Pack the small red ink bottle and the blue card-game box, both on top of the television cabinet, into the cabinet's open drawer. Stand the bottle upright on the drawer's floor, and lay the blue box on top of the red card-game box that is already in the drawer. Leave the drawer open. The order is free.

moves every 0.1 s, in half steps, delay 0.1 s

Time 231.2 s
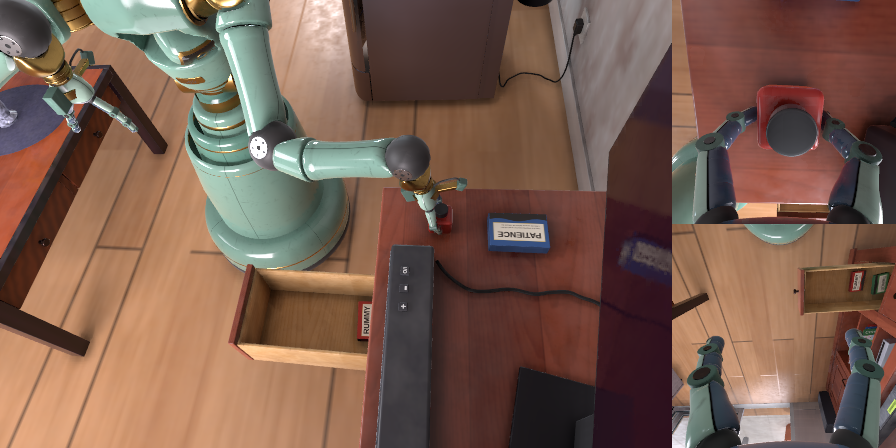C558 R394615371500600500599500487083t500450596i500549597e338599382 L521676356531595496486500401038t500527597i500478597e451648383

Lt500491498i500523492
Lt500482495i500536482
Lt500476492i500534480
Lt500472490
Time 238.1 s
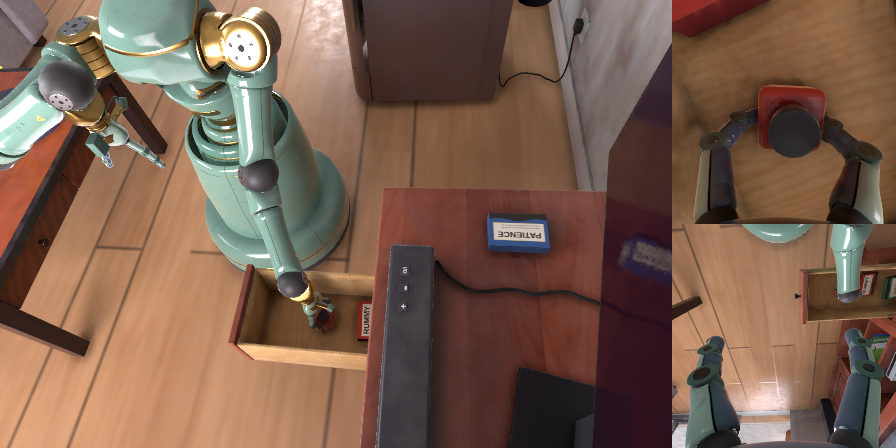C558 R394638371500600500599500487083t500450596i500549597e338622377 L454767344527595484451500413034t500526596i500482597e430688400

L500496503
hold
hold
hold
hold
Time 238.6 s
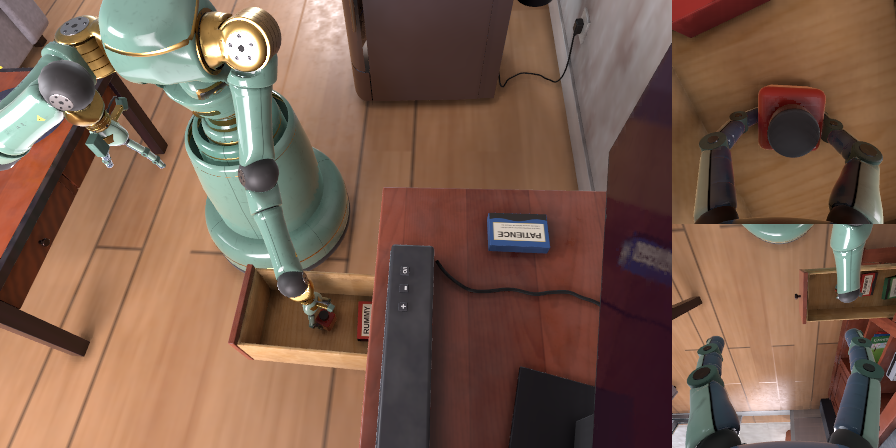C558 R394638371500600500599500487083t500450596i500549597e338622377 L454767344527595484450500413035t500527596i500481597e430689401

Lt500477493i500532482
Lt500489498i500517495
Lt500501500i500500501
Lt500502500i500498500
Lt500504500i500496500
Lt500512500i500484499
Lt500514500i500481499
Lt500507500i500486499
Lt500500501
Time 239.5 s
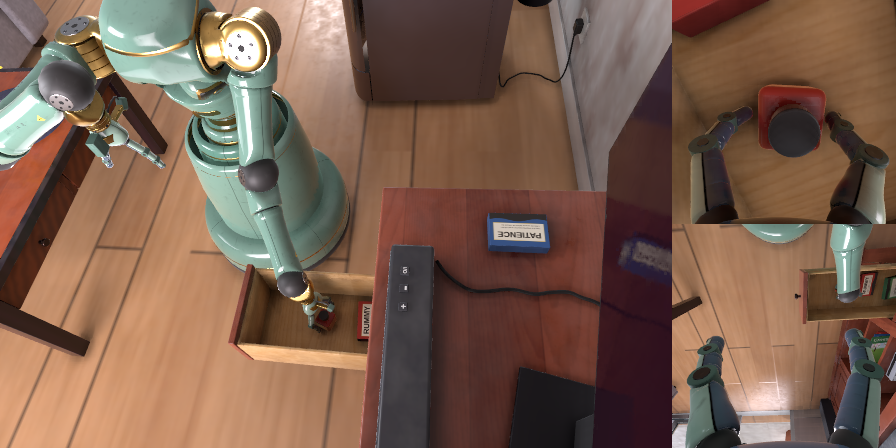C558 R394638371500600500599500487083t500450596i500549597e338622377 L454767344527595484450500413052t500535596i500472597e430689401

Lt500497500i500499500
hold
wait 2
L500482500
L503462500500498500500
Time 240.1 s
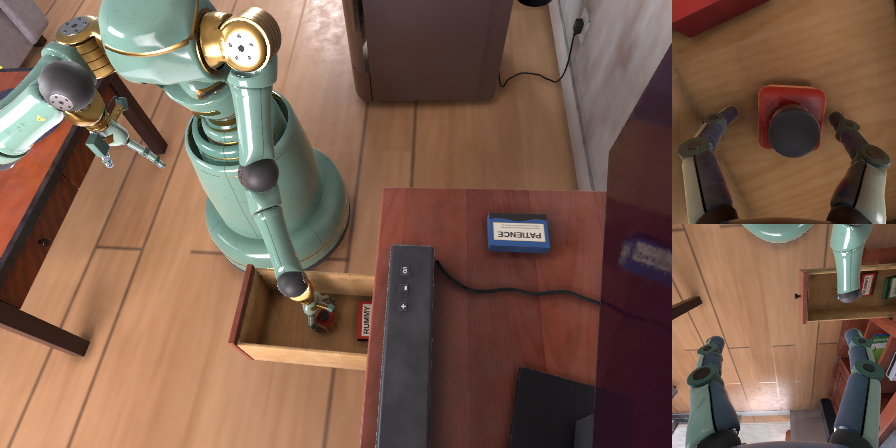C558 R394638371500600500599500487083t500450596i500549597e338622377 L454767344527595484450500413064t500538596i500463597e430689401

L506440492
L509422482503496500500
L514412468504494501500e498492483
L520410455506494502500t500502500i500497500e514486465
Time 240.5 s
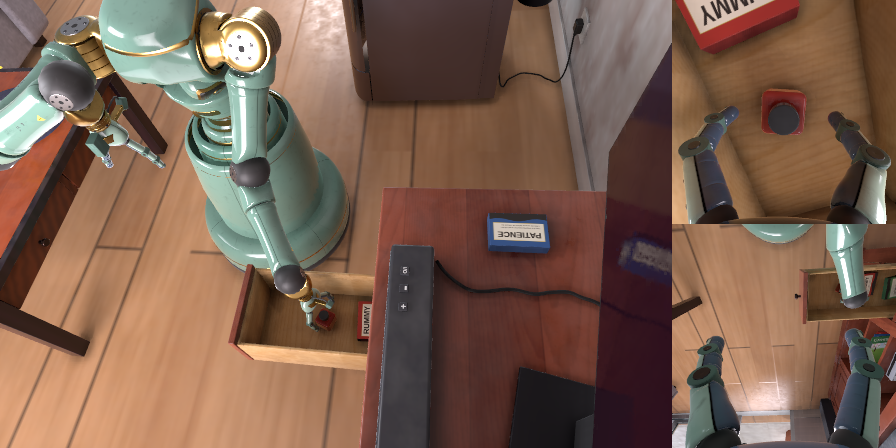C558 R394638371500600500599500487083t500450596i500549597e338622377 L455757342527595485452500413064t500538596i500463597e424688403

L525410448506494502500t500511500i500488500
L527408445508492503500
L530408445508492503500t500509500
L527408448509492502500
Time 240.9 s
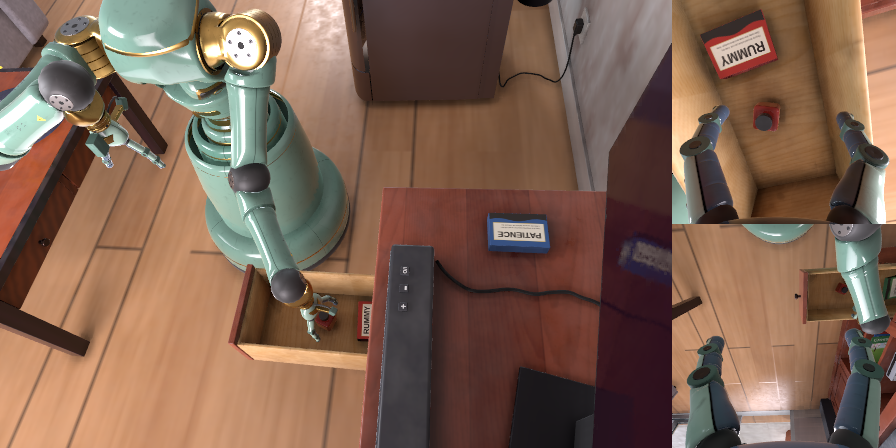C558 R394638371500600500599500487083t500450596i500549597e338622377 L460736331526596492457504410082t500546596i500453597e427684393

L527404458509490502500
L526400470509490502500
L526398482509492502500
L528396494506492502500
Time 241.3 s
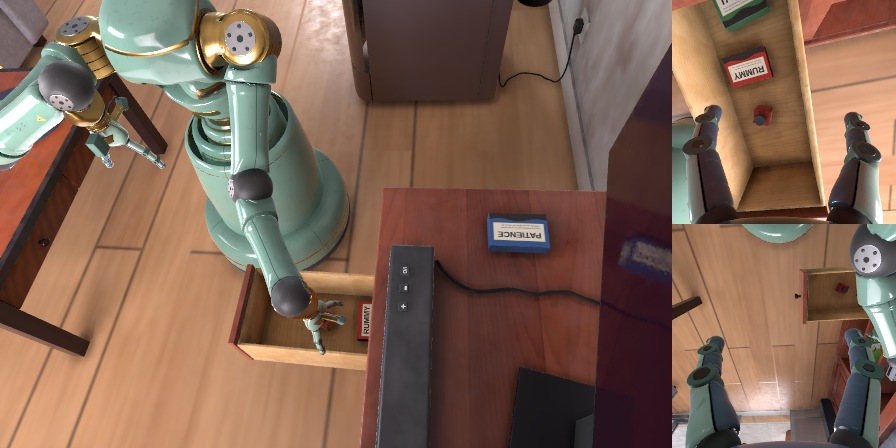C558 R394638371500600500599500487083t500450596i500549597e338622377 L466715321525597500463509408083t500550596i500451597e432674380

L531396506504490501500
L532398517504490501500
L532402527503490500500e506470479
L536406535501490498500e491464478
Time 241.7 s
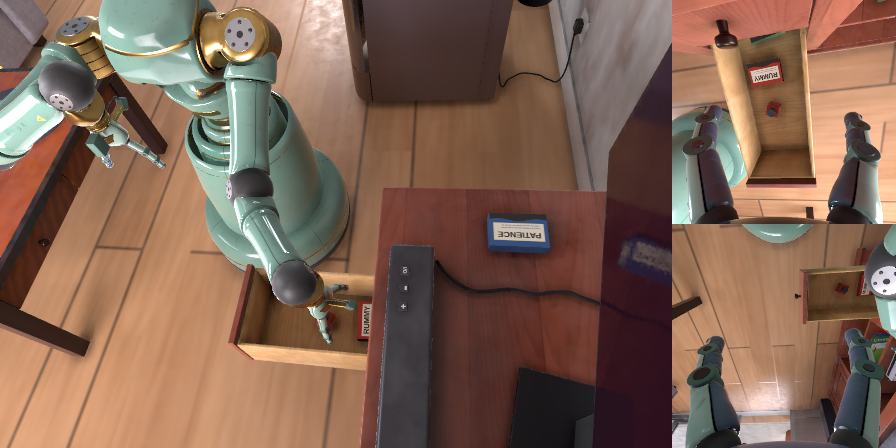C558 R394638371500600500599500487083t500450596i500549597e338622377 L473693322523597505469513406083t500550596i500451597e435666374

L543410543498490499500e488456476
L549414548498492499500e493452477
L559422551497492498500e501450476
L567432551497492498500e508446476
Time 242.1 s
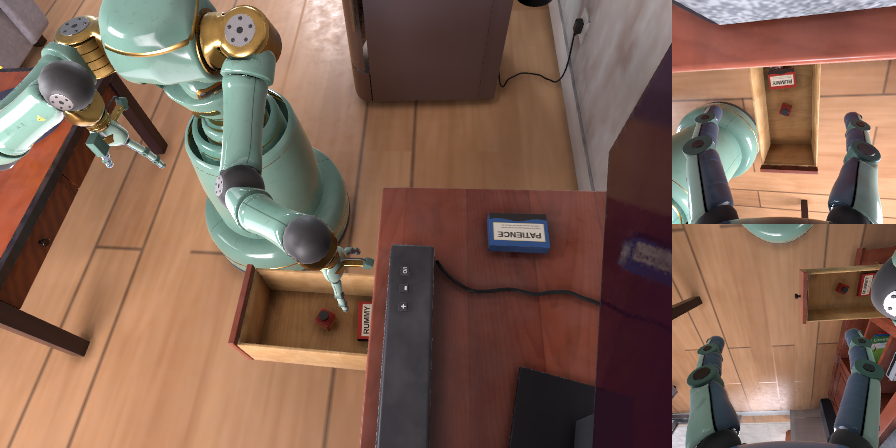C558 R394638371500600500599500487083t500450596i500549597e338622377 L481676329524597506475512404083t500550596i500451597e433658370

L574438552495492496500e518442476
L581444552492492497500e529436479
L588456550492492497500e539436482
L591468545492492497500e554448489
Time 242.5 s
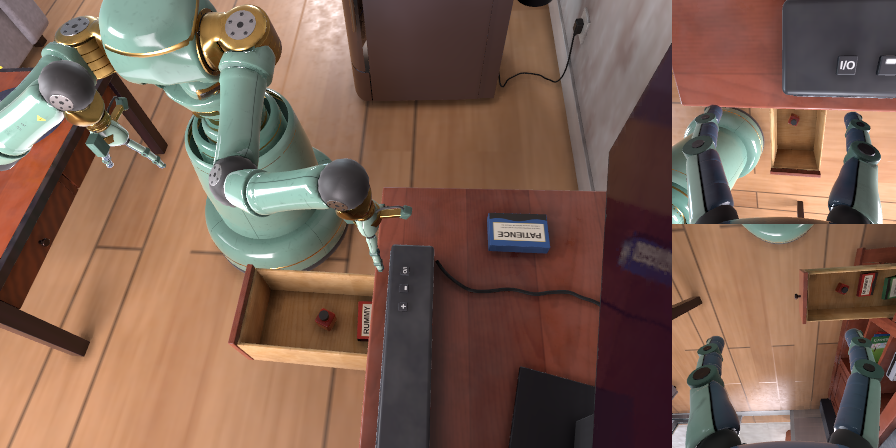C558 R394638371500600500599500487083t500450596i500549597e338622377 L498660341525597504482509402083t500550596i500451597e437645365

L596482536492494497500e571468497
L602490528492496497500
L603502521494498498500
L599514516494500498500
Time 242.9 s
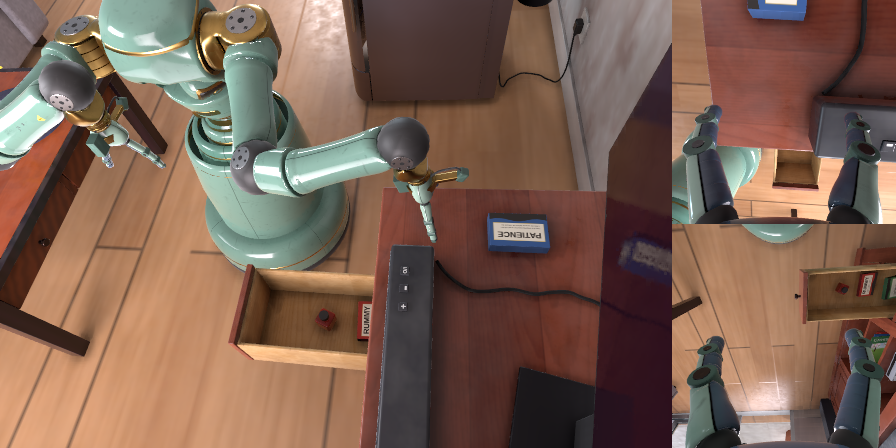C558 R394638371500600500599500487083t500450596i500549597e338622377 L520656348527596500487504401083t500550596i500451597e451637363

L590520508
L576522503496500499500
L557522501
L540520501
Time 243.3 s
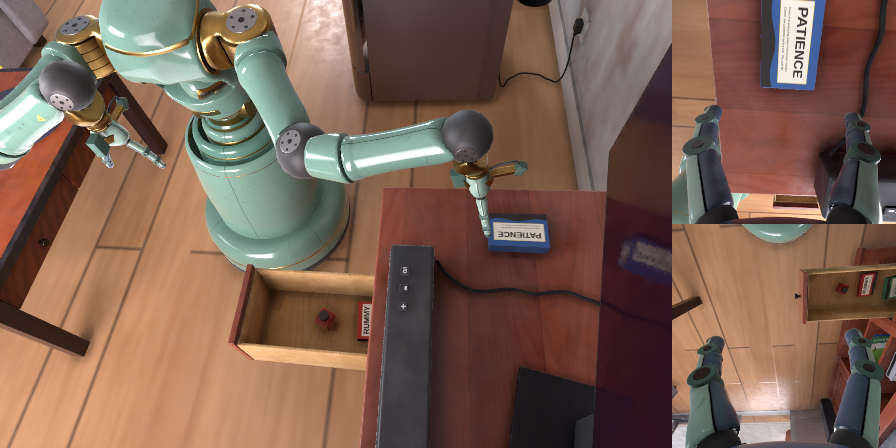C558 R394638371500600500599500487083t500450596i500549597e338622377 L540660350527596497487501401083t500550596i500451597e469635368

L521512499
L507504500
hold
L498498503
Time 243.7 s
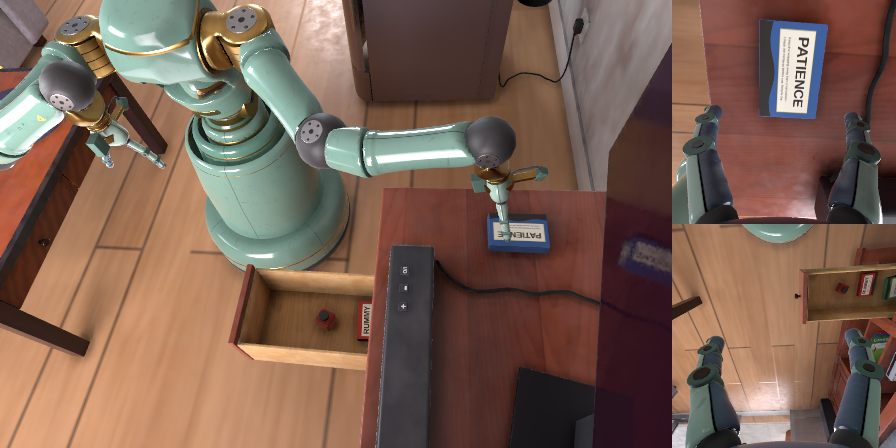C558 R394638371500600500599500487083t500450596i500549597e338622377 L545664349527596496487500401083t500550596i500451597e475635371

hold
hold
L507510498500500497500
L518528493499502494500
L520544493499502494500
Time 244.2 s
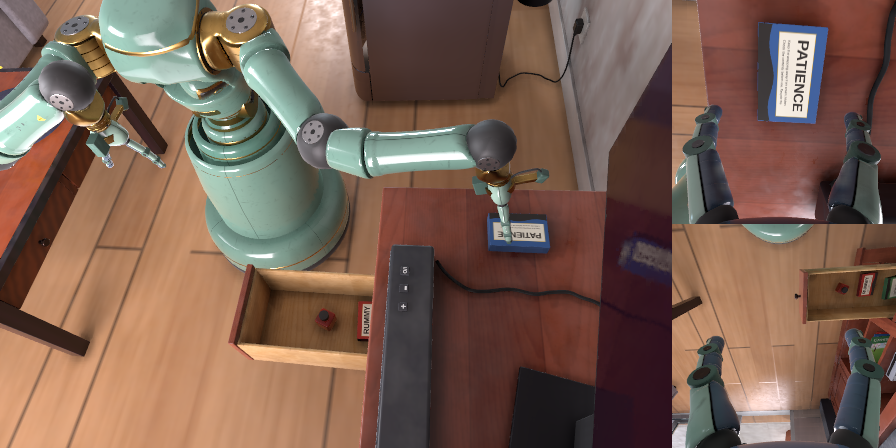C558 R394638371500600500599500487083t500450596i500549597e338622377 L547666349528596496487500401083t500550596i500451597e476635372

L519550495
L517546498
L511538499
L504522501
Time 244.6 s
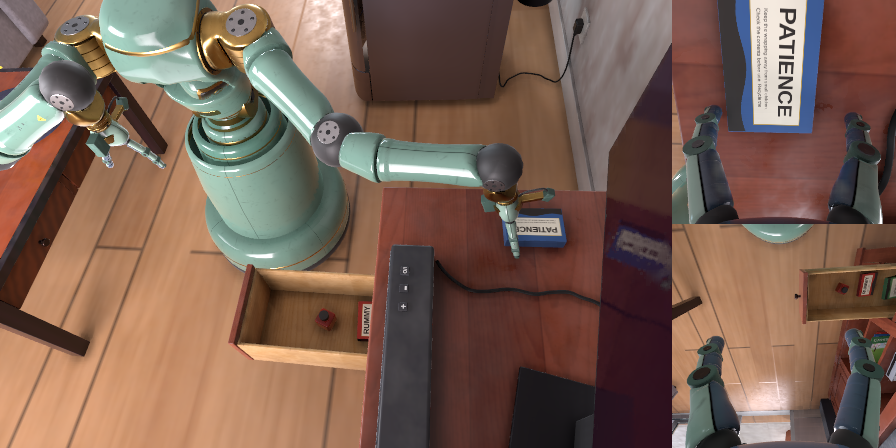C558 R394638371500600500599500487083t500450596i500549597e338622377 L551676347530595496486500401083t500550596i500451597e480639375

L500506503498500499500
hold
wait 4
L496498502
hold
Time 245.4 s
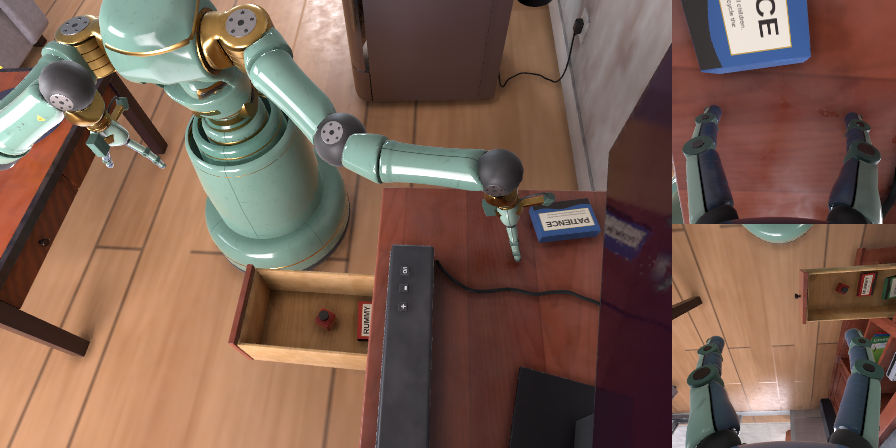C558 R394638371500600500599500487083t500450596i500549597e338622377 L552678347531595495486500401083t500550596i500451597e481640376

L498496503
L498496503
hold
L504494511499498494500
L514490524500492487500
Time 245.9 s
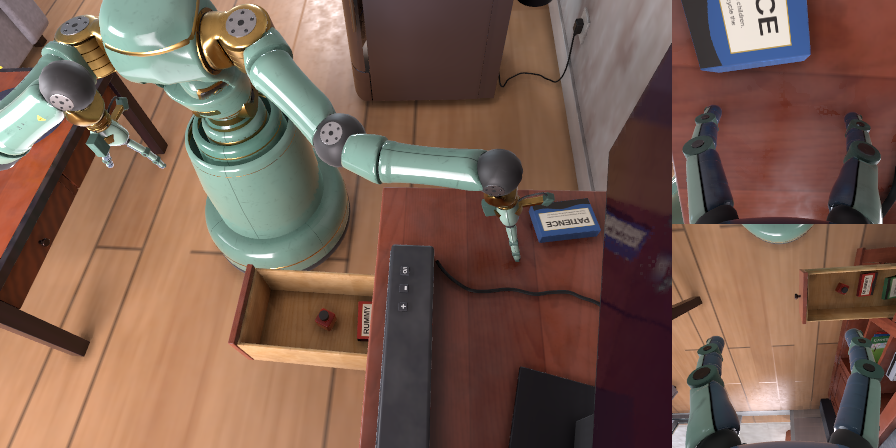C558 R394638371500600500599500487083t500450596i500549597e338622377 L552678347531595495486500401083t500550596i500451597e481641376

L532492524497492480500
L549498515498494473500
L555502510498496470500
L551502506496498472500
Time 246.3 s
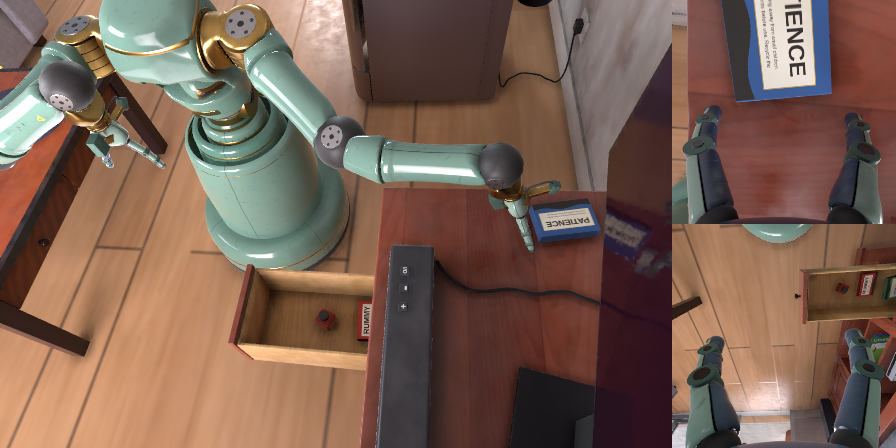C558 R394638371500600500599500487083t500450596i500549597e338622377 L557677351541591496490500400083t500550596i500451597e482643377

L541502506497500478500
L530500503499500482500
L518500503
hold
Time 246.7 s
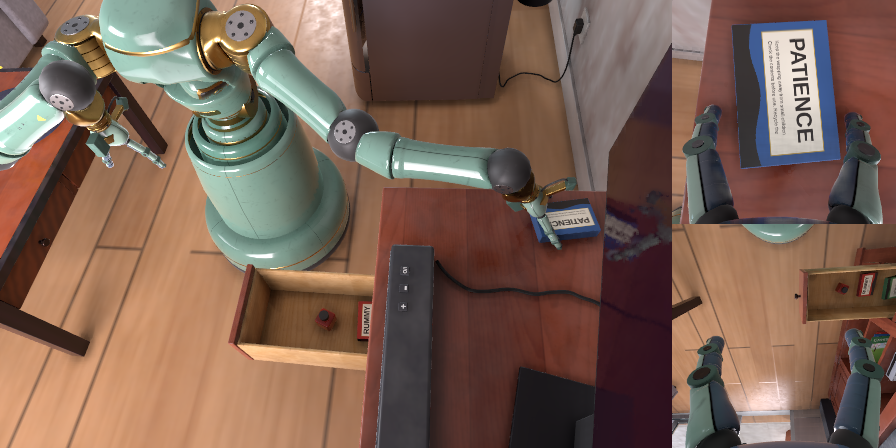C558 R394638371500600500599500487083t500450596i500549597e338622377 L569678352559581495492500400083t500550596i500451597e487644382

L498498503498500499500
hold
hold
Lt500498500i500502500
